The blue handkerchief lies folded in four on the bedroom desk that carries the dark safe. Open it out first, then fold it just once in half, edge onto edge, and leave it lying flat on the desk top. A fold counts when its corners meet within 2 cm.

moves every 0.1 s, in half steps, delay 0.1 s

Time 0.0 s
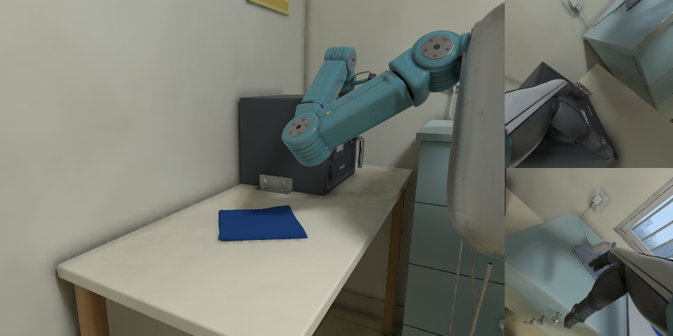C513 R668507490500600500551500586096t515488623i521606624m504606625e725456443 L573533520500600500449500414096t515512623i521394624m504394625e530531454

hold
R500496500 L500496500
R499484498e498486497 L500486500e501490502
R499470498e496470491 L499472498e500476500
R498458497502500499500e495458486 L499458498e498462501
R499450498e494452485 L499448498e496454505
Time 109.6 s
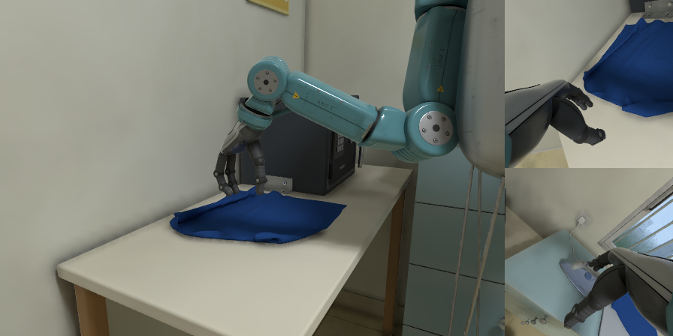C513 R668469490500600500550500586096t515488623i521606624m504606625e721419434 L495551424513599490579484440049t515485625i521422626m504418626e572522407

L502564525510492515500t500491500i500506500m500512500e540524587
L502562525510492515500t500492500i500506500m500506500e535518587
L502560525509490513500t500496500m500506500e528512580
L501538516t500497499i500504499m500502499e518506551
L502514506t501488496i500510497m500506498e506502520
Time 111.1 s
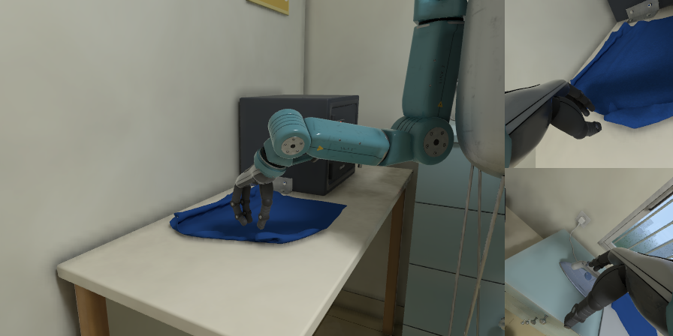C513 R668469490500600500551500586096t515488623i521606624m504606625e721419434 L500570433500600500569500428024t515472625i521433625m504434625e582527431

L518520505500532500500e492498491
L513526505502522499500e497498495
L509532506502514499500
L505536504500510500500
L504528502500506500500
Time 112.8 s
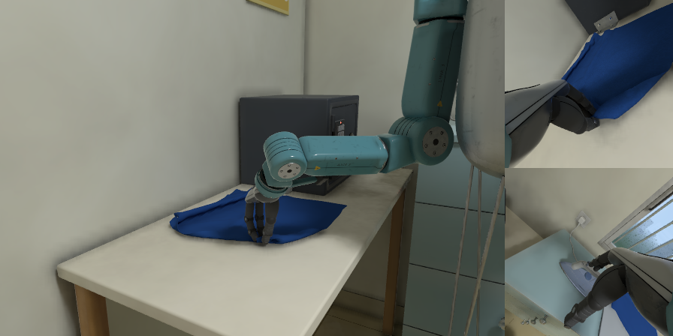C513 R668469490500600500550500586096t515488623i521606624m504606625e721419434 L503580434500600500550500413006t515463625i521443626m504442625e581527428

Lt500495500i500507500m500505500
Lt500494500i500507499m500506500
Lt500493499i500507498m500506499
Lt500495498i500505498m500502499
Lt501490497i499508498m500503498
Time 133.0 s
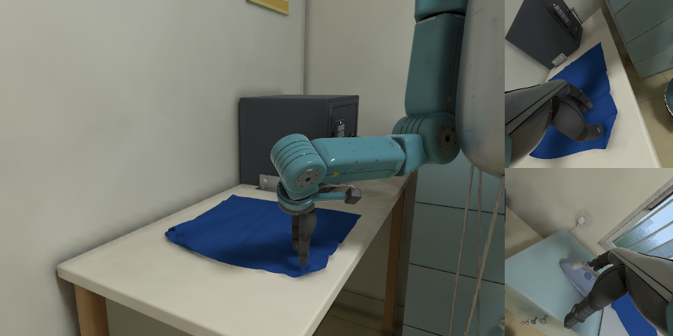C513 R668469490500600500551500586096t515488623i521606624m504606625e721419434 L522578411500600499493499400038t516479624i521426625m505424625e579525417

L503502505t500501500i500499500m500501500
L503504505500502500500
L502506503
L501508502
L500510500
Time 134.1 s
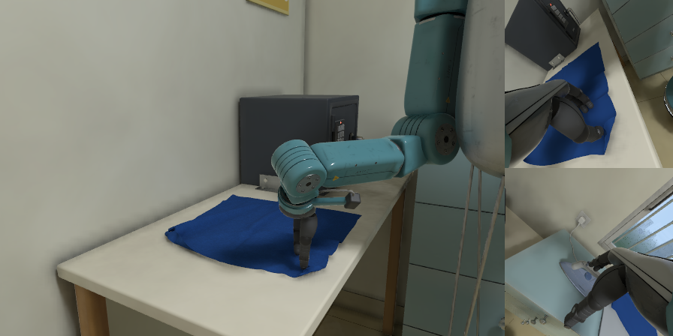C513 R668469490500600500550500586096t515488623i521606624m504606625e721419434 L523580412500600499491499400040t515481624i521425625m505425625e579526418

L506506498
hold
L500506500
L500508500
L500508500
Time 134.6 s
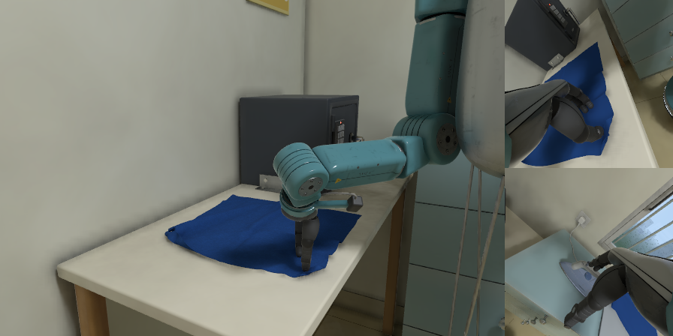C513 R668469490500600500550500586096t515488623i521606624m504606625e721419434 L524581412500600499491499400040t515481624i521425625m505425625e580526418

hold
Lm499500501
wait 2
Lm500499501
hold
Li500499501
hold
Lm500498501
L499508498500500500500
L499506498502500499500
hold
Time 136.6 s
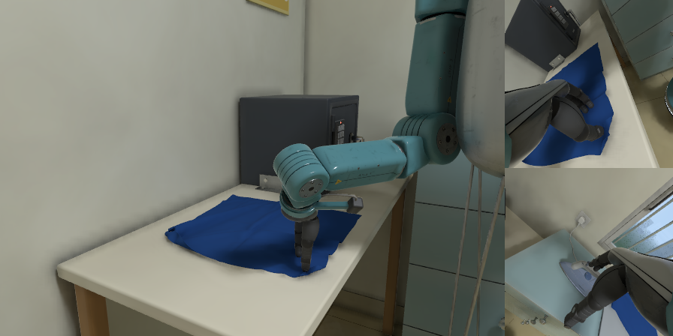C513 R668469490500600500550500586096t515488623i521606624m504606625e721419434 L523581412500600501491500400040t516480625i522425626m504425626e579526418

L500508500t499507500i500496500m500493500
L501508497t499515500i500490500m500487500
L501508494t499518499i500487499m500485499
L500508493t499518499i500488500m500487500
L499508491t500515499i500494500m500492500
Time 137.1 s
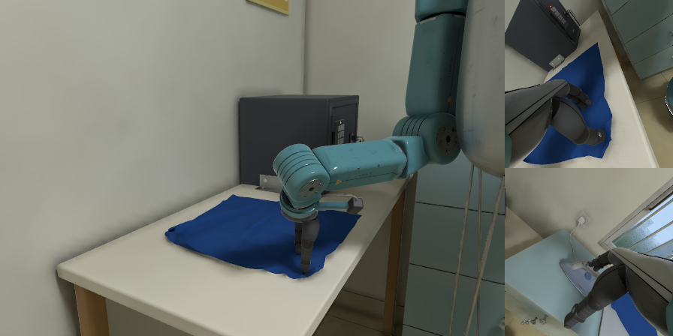C513 R668469490500600500550500586096t515488623i521606624m504606625e721419434 L523582411500600500491500400062t515490624i521414625m504412625e579525418

L499508491t500511499i500501500
L500508490t501498500i500504500m500500501
Lt501485500i500510500m500505500
L502508492t502473497i500516499m500509499
L500508493t503472496i500517498m500511499
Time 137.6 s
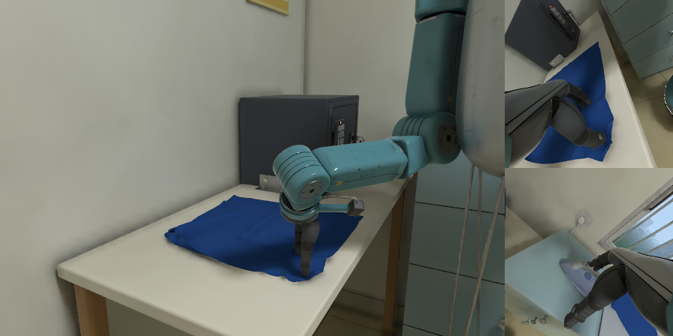C513 R668469490500600500550500586096t515488623i521606624m504606625e721419434 L523582410499600501490500400058t514488624i521417625m504413625e579525416

Lt502482497m500509499
Lt500495499m500508500
L501506497t499503502i500503501m500506501
Lt499505502i500500501
Lt500505502i500500501
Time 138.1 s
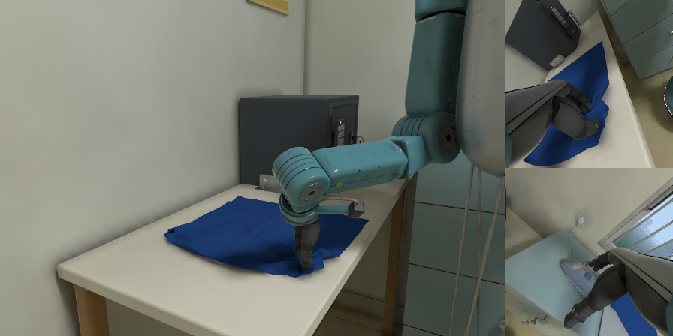C513 R668469490500600500550500586096t515488623i521606624m504606625e721419434 L523582409500600501490501400024t516468622i521431624m504426624e578525416

Lm500502501
hold
Lt499504501
hold
Lt499505501
L501506497t499509502i500496501m500497501
Lt499516502i500489501m500491501
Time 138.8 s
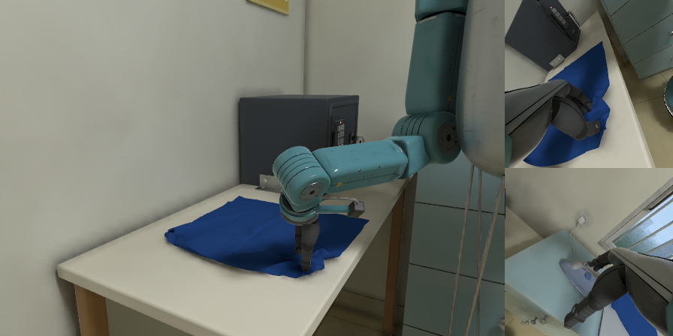C513 R668469490500600500550500586096t515488623i521606624m504606625e721419434 L523582409500600501490501400025t516470623i521431625m504429625e578525416

L501504497t500520501i500485500m500487500
Lt500520500i500486500m500487500
Lt500517500m500491500
L500504500t500512499i500497500m500494500
hold
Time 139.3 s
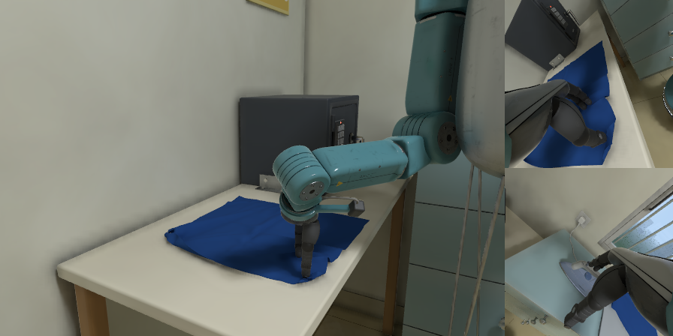C513 R668469490500600500550500586096t515488623i521606624m504606625e721419434 L523582409500600501491501400063t515493624i521414625m504415625e578525416

Li500501500
Lt500500501i500502500m500498500
Lt501488501i500507500m500503500
L500502500500500500500t501479500i500512500m500507500
L500504500502500499500t501472497i500515498m500510499
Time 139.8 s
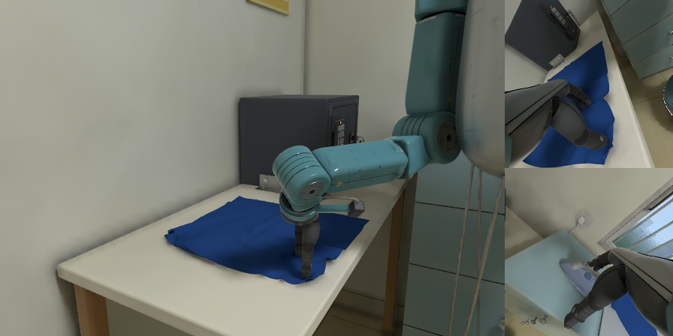C513 R668469490500600500550500586096t515488623i521606624m504606625e721419434 L523581409500600501491501400061t515492624i521418625m504414625e578525416

Lt501480497m500509499
Lt501490499i500507499m500508500
Lt500500501m500506501
Lt499504501i500501501
Lt499504501m500504500
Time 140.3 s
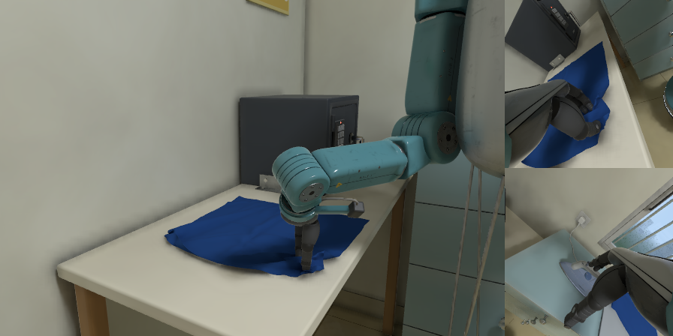C513 R668469490500600500551500586096t515488623i521606624m504606625e721419434 L523582409500600501490501400025t516470623i521432624m504427624e578525415

Lm500503500
Lt500503501
Lt500504501i500500501
hold
hold
hold
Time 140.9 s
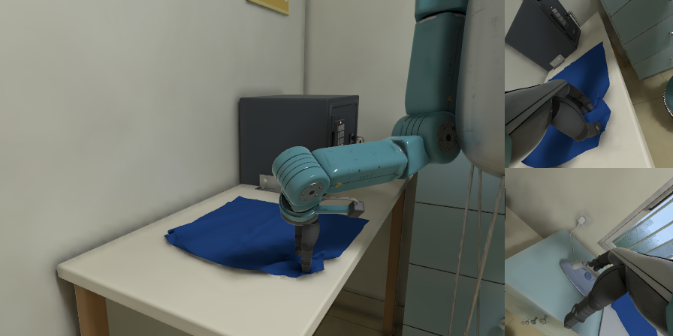C513 R668469490500600500550500586096t515488623i521606624m504606625e721419434 L523582409500600501490501400026t516473623i521433625m504430625e578525415

Lm500501501
Lt499503501m500500501
L501504497t499511502i500491502m500491502
L499504496t499527502i500475502m500475502
L499504496t500534500i500464499m500467500
L501506497t501529498i500470497m500471499
L501506497t501523495i500484496m500476497
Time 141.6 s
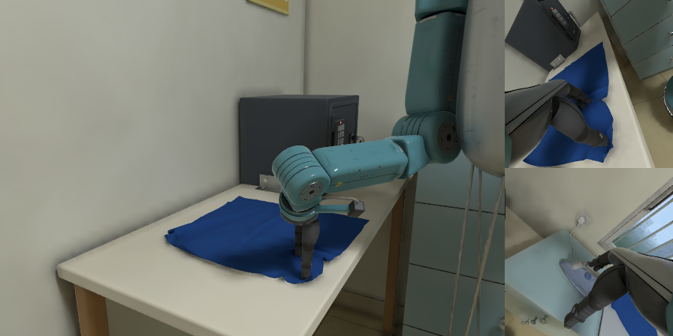C513 R668469490500600500550500586096t515488623i521606624m504606625e721419434 L523581408500600502491502400081t515500626i521402627m504406626e578525415

L502504496t501517494i500495498m500483496
L501504494t500513495i500499500m500488497
L499502496t499500500m499500500
L498502497t499494503m500506502
L499502498503500501500t500493503m500508502
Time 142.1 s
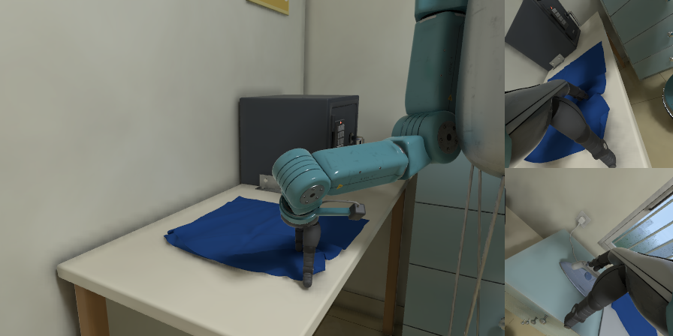C513 R668469490500600500550500586096t515488623i521606624m504606625e721419434 L523582407500600501491502400096t515518621i521394624m504387624e578525414

L499504496m500506501
Lt500497501m500505501
L501504497m500505501
L501504497
L499504496
L501504494m500504501
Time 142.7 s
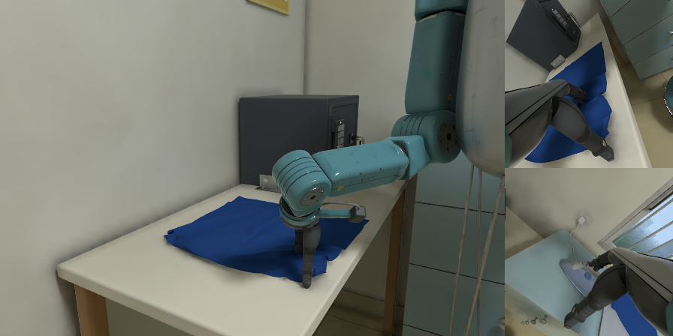C513 R668469490500600500550500586096t515488623i521606624m504606625e721419434 L523582407500600503490503400096t515513623i521394624m504393625e577524414

hold
L499506496t500499500
L499506496m500503501
L501504494t501500500
L501504494
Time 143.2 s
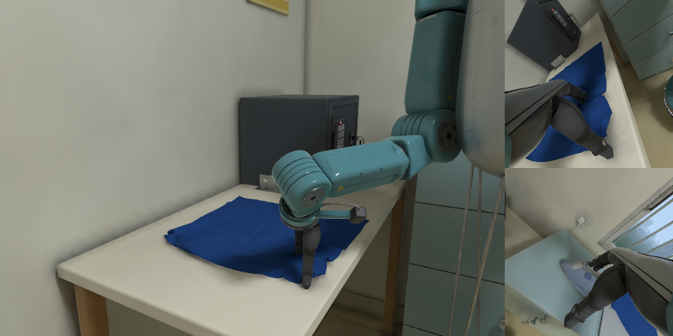C513 R668469490500600500550500586096t515488623i521606624m504606625e721419434 L523582406500600503490503401096t515511623i521394624m504394625e577524413

L499504496502500499500t501502500
L499504496
hold
L501504494t500503498
hold
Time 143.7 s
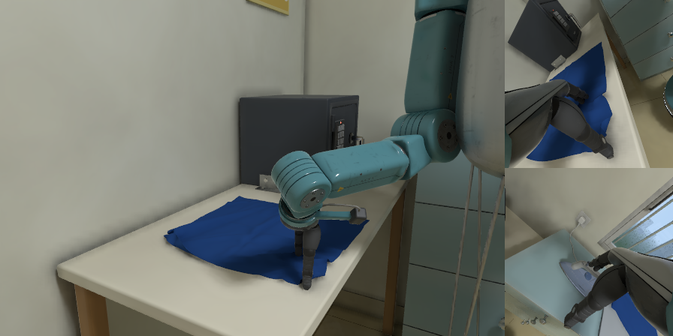C513 R668469490500600500550500586096t515488623i521606624m504606625e721419434 L523582405500600504490504401096t516510624i521394624m504395626e576524412

Lm500500501
Lt500501500
Lm501500500
Lt500500501
hold
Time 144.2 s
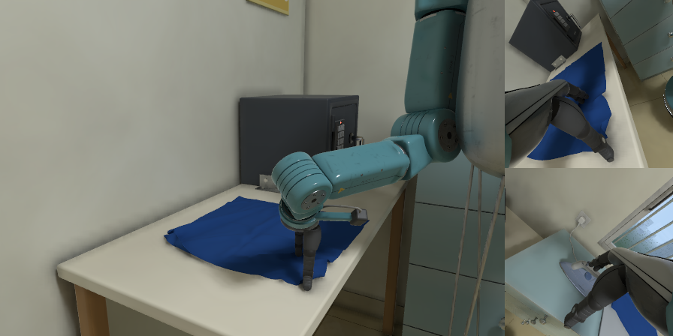C513 R668469490500600500550500586096t515488623i521606624m504606625e721419434 L523582405500600504491504401096t515514622i521394624m504395626e576524412

L500504500
Lt500499500
hold
L501492502t500498501
L501478504m499500500
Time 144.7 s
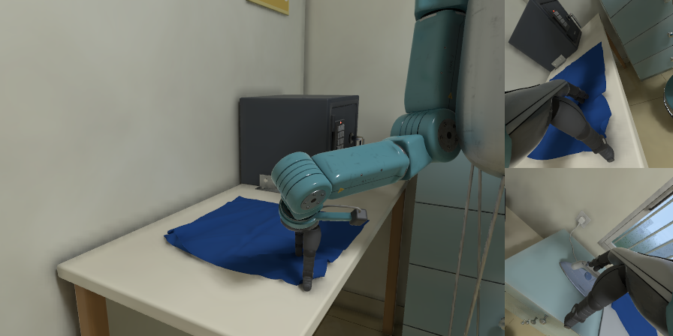C513 R668469490500600500550500586096t515488623i521606624m504606625e721419434 L523582405500600504491504401096t515513622i521394624m505394626e576524412

L492470506500494500500e505500497
L478472503500484500500e498498494
L462480501499476498500e488496493
L451488499497470499500t500501500e483496497
L446492498497466499500e482496498
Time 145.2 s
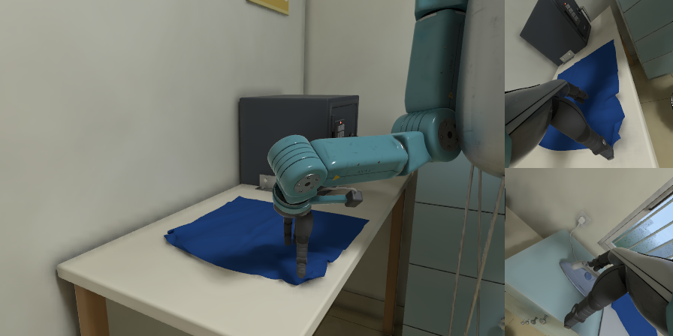C513 R668469490500600500550500586096t515488623i521606624m504606625e721419434 L517576405501600503503503400096t516512623i521394624m504394626e576523411

L447492497497464499500e481496501
L447492500497464499500e484496501
L446492498496464501500e488496496
L458494499498472501500e491496494
L480496499498486501500
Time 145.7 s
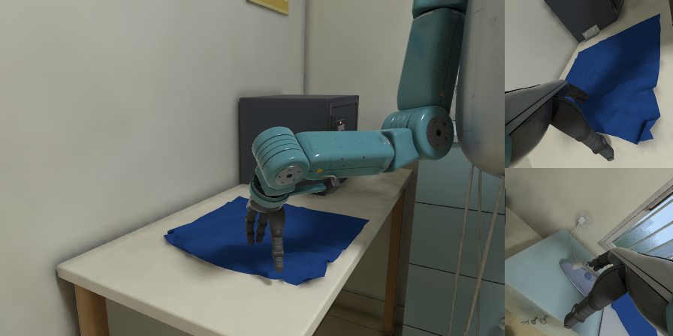C513 R668469490500600500550500586096t515488623i521606624m504606625e721419434 L503574405501600500534500406096t516512623i521394624m504394626e571522411

hold
hold
hold
L482488510500486500500t500495501i500506501m500502499e501502502
L465474519500472500500t500490502i500512502m500508500e501502502
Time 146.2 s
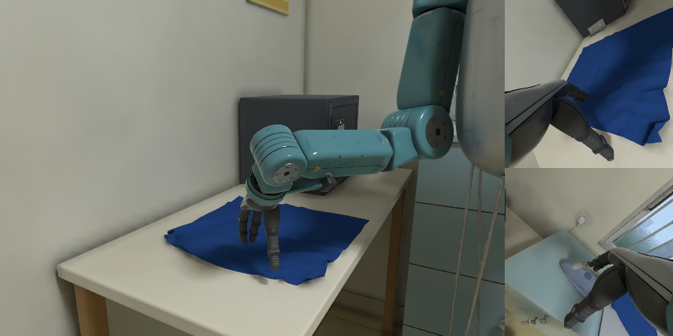C513 R668469490500600500551500586096t515488623i521606624m504606625e721419434 L502573405500600500538500408096t516512623i521394624m504394625e571522410

L455468523500464500500t500487501i500515501m500512500e501502502
L455468523500462500500t500488501i500512500m500513500e499500506
L455468523501464502500i500510500m500512500e495502513
L454468524501464502500i500511500m500512500e488504525
L455468523500464500500t499498498i500511500m500512500
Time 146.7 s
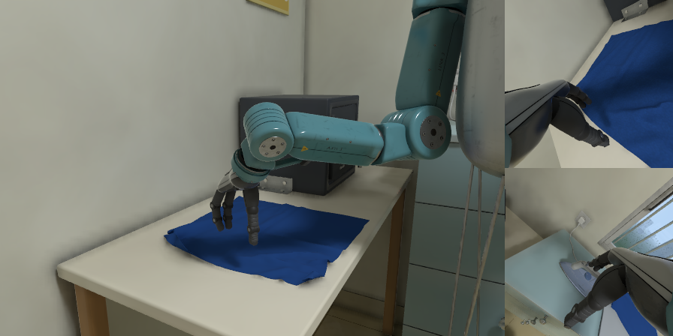C513 R668469490500600500551500586096t515488623i521606624m504606625e721419434 L491565411500600500565500424068t516496626i521414626m504411625e570522412

L455466523500464500500t499493499i500511500m500512500
L455466523501464502500t500491500i500512500m500512500
L455468523498464501500t500490500i500506500m500512500
L455470523498464501500t500489500i500506500m500505500
L454468524500464500500t500490500m500504500e472498544
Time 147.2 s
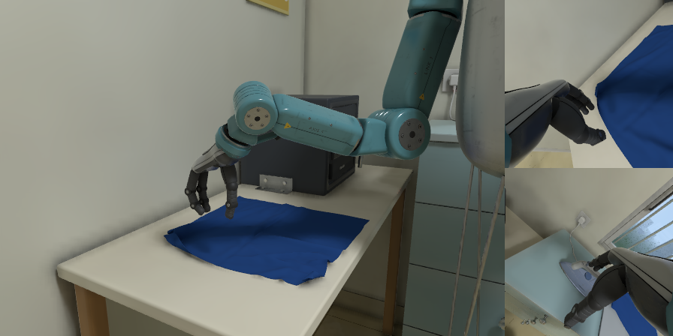C513 R668469490500600500550500586096t515488623i521606624m504606625e721419434 L479557417500600500586500449041t515486625i521430626m504430625e565523419

L456468525500464500500i500502500m500501500e469496543
L455466523500464500500t501491498i500508498m500505499e471492529
L455468523498464501500t500498500i500501500m500501500e476490514
L454468521498464501500t500496499i500502499m500501499e473488506
L457468522500464500500t501486497i500507498m500504499e470488509
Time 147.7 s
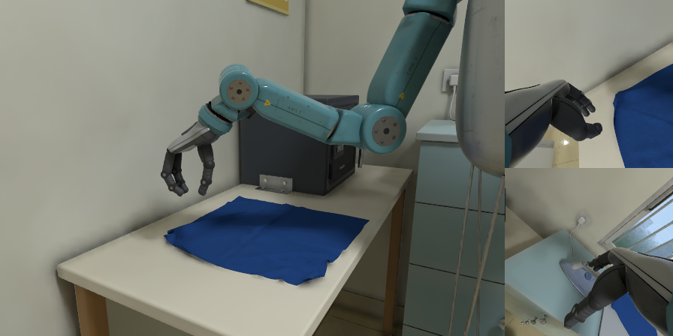C513 R668469490500600500551500586096t515488623i521606624m504606625e721419434 L467548423500600500598500480026t516475624i521435625m504434625e558521428

L460468523500466500500t500498500i500498500m500499500e468486517
L474480515500478500500
L489492505
hold
hold
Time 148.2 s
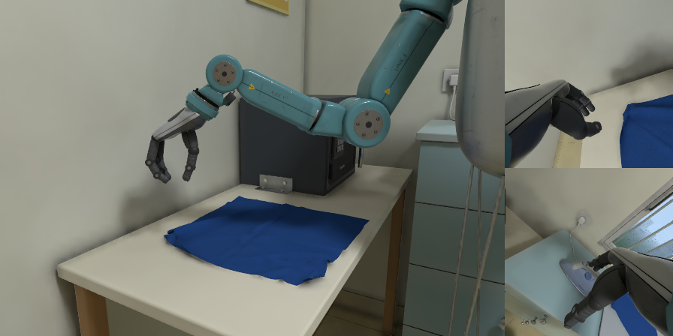C513 R668469490500600500550500586096t515488623i521606624m504606625e721419434 L460543426501600501600499499024t515473624i521433625m504433625e552519430

hold
R500504500 L500504500
R500516500e502516503 L500514500498500501500e505516482
R501534502e504534507 L500530500e506532469
R501548502e505548511 L502546499e506542467
R501556502e505552511 L501554502e507542471
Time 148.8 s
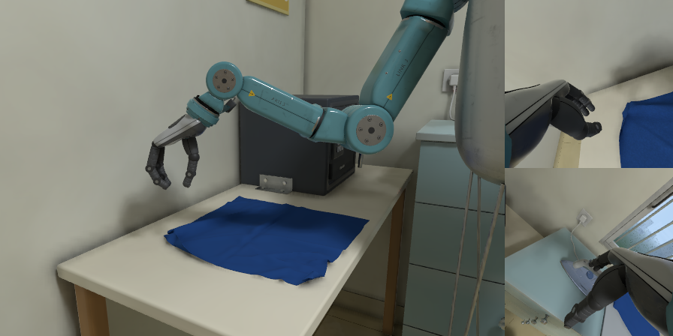C513 R668474490500600500550500586096t515488623i521606624m504606625e721422435 L460548426500600500600500499025t515473624i521433625m504433625e552522427

R501554502e505550511 L500554500e506540474
R500548500e505548511 L500548500e505538479
R500542500e504544509 L500542500e503536483
R500542500498500501500e504544509 L500542500e502536482
R500544500e505544511 L499544498e503536479
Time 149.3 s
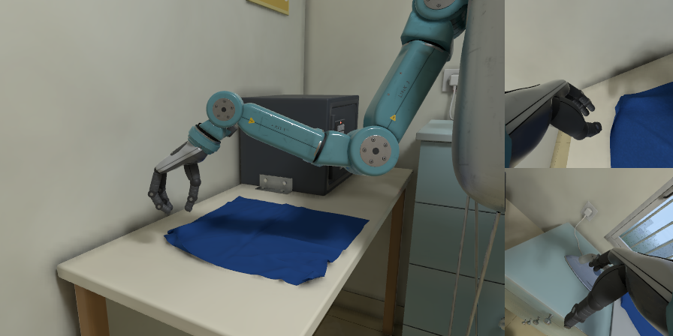C513 R668487490500600500550500586096t515488623i521606624m504606625e723435438 L460560427500600500600500499025t515473624i521433625m504433625e553532421

R499540498500500500500e503544512 L502542499e503534476
R499528498e501536509 L500532500e501528473
R499512498e501518504 L500518500e499512474
Re498504501 Le500500483
hold
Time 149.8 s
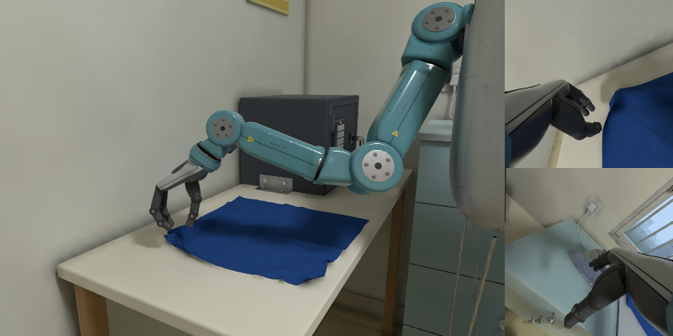C513 R668494490500600500551500586096t515488623i521606624m504606625e724445440 L461568426500600500600500499025t515473624i521433625m504433625e554539415

hold
hold
hold
L489502495502484499500
L480506492502468499500
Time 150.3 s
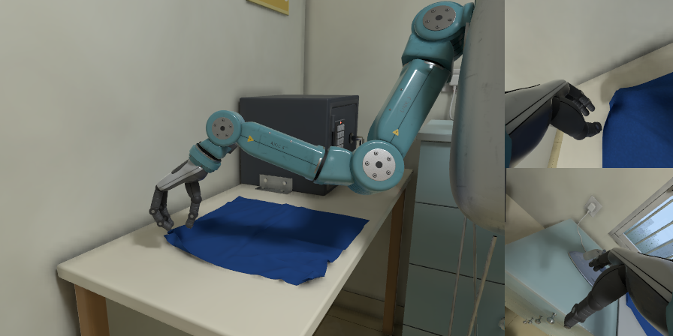C513 R668494490500600500551501586096t515488623i521606624m504606625e723444440 L460568426500600500600500500025t515473624i521433625m504433625e554538414

L476508490500462500500
R500500500 L476506490498462501500
L476506490498462501500
L476506490498462501500
L476508490500464500500
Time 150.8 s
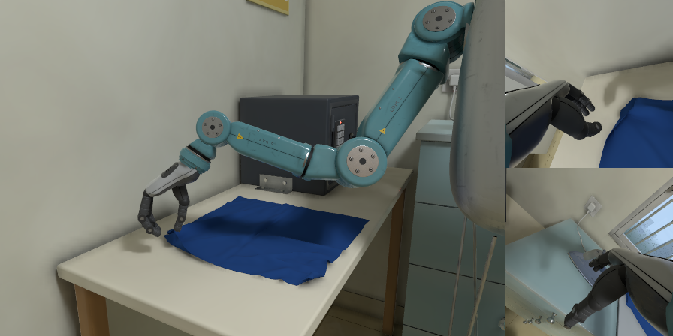C513 R668494490500600500550501586096t515488623i521606624m504606625e723444440 L454570424500600501594500533025t515473624i521433625m504433625e549538421

L476506490500464500500
L476506490498462501500
L476506490498462501500
L476508490500462500500
L475506488500462500500
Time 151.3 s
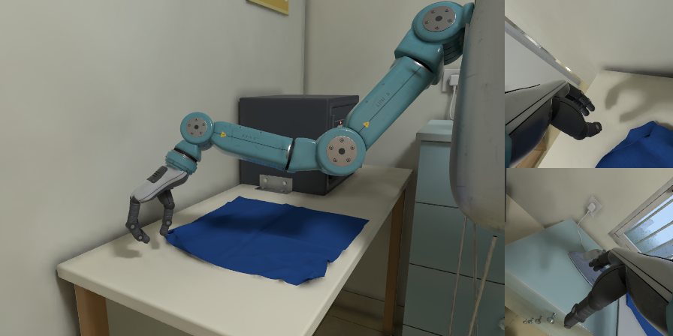C513 R668494490500600500550501586096t515488623i521606624m504606625e723444440 L448572421500600501578499562025t515473624i521433625m504433625e541533428

L475506488500462500500
L476506490498466501500
L487504495497478499500
hold
hold
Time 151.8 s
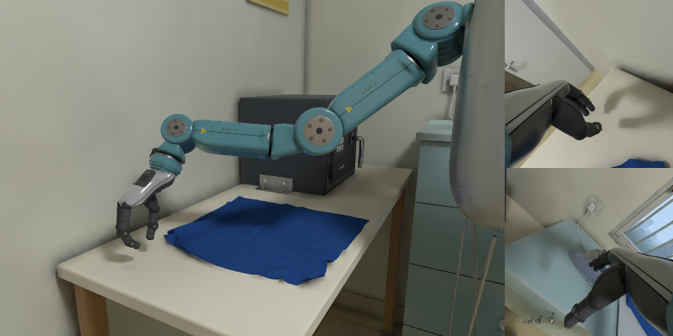C513 R668494490500600500550501586096t515488623i521606624m504606625e723444440 L443573419500600501559499581025t515473624i521433625m504433625e531524433

hold
hold
L523498530498504501500
L549498558499508503500
L563500575499510503500
L563500575498512501500
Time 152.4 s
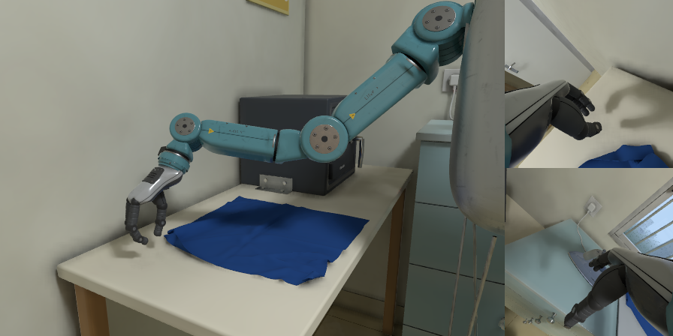C513 R668494490500600500550501586096t515488623i521606624m504606625e723444440 L448573424499600500561501579025t515473624i521433625m504433625e536530435

L562502574497512499500
L558508567499510498500
L541520550500506500500
L522530529
L509536513
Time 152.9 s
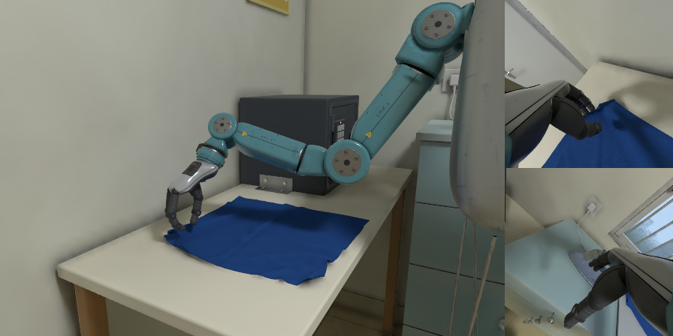C513 R668494490500600499551501586096t515488623i521606624m504606625e723444440 L462574441498600498567503574025t515473624i521433625m504433625e549541440

L504534507
L503522505
hold
hold
hold
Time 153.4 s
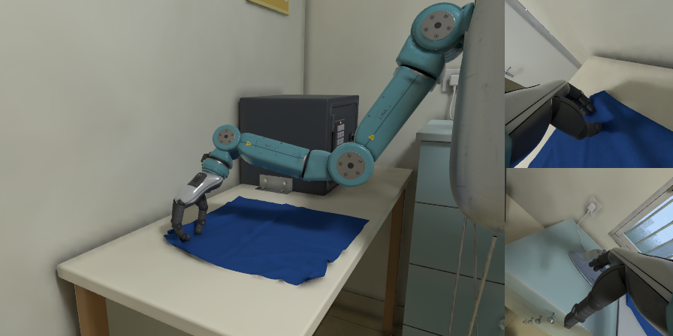C513 R668494490500600500550501586096t515488623i521606624m504606625e723444440 L463581443498600499567503574025t515473624i521433625m504433625e552542441

L500502500
hold
L500504500
L500504500
L500504500
Lt500501500
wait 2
Lt500501501
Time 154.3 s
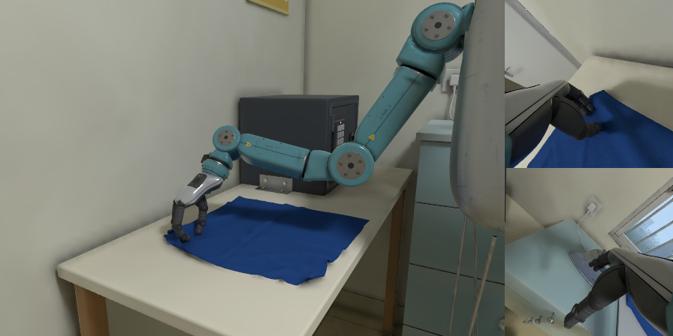C513 R668494490500600500550501586096t515488623i521606624m504606625e723444440 L463581443498600499567502574025t515473624i521433625m504433625e552542441

L500504500
hold
Lt500502500
hold
Lt500505500i500497500m500497500
L499504498t500511500i500491500m500492500
L498504497498500501500t500519500i500486500m500487500
L495504496t500526499i500483500m500484500
L495504496t500529498i500483500m500482500
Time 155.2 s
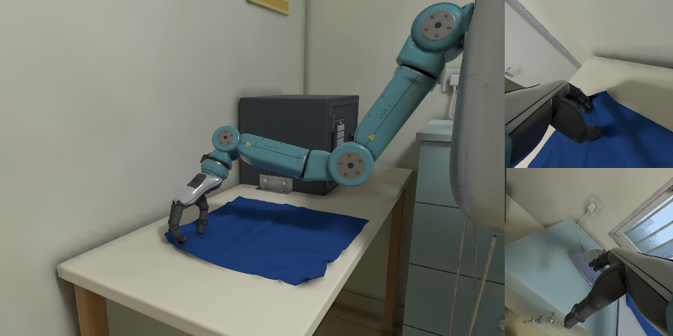C513 R668494490500600500550501586096t515488623i521606624m504606625e723444440 L463581443497600498567503574047t515485624i521422625m504422625e551542441

L497506495497500499500t500530496i500483500m500482500
L497504495t501528493i500484500m500482500
L497502495t501521492i500489500m500486500
L495500496t501509496i500492499
L495500496t500492504
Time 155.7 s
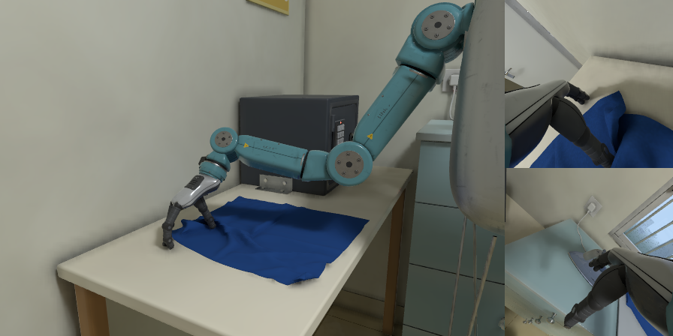C513 R668494490500600500550501586096t515488623i521606624m504606625e723444440 L462582441498600497567504574096t516526617i521397625m504396625e551541441

L495502496t499486506
L497504495
L497504495t500493503
L496504493t500494502
L496504493498500501500t500493502
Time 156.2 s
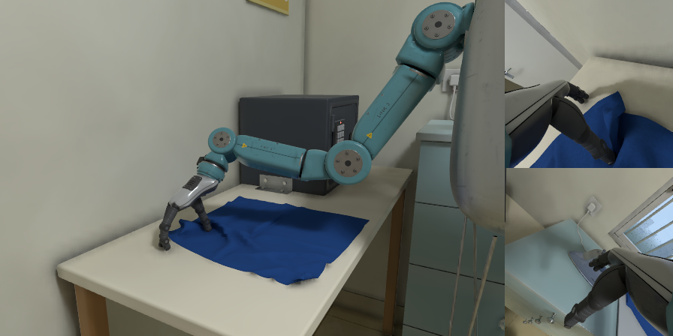C513 R668494490500600500550501586096t515488623i521606624m504606625e723444440 L461582441498600498567503574096t515517621i521394624m504394625e550541440

L496504493t501493502
L497506495t501494502
L497506495t501494502
L496506493498500501500
L497506492
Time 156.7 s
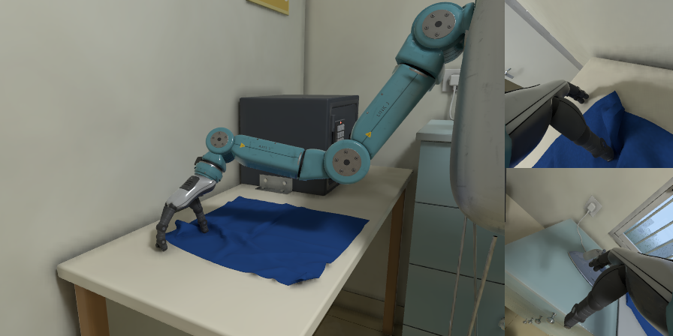C513 R668494490500600500550501586096t515488623i521606624m504606625e723444440 L459582439497600498567504574096t515513623i521394624m504394625e549540440

L498506494
L498504494
L496504493
L496506493
L496506493
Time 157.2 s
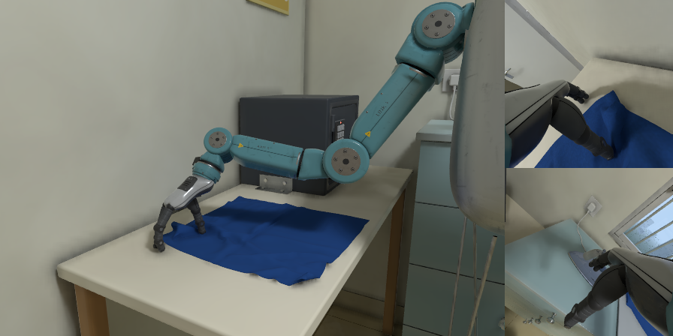C513 R668494490500600500550501586096t515488623i521606624m504606625e723444440 L458581438497600498567504574096t515512623i521394624m504394625e548540439

L496504493497500502500t501495501
L496504493
L497504495
L497504495
L497504495
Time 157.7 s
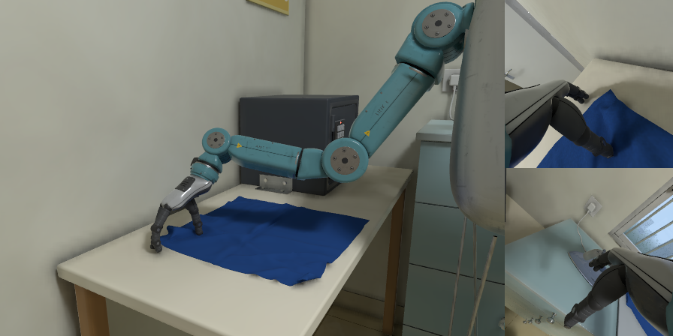C513 R668494490500600500550501586096t515488623i521606624m504606625e723444440 L457581437497600497567505574096t516510623i521394624m504394625e547539439

L497504495
Lt500497500
hold
L501504497t500498500
hold
